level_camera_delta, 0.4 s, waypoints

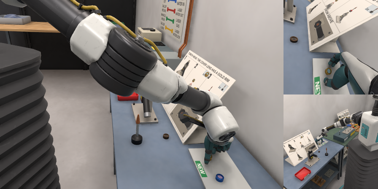R 262 482 549, 1 100 2, 50 -2 87, 45, tips 15 17 124, 24 76 125, 6 77 125, -10 40 66, -21 39 60. Base. Camera 507, 3 43 90, 100 -6 0

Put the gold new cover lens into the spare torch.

R500502499500500500495t500506500i500495500m500494500r500500500l500500500 B500500500
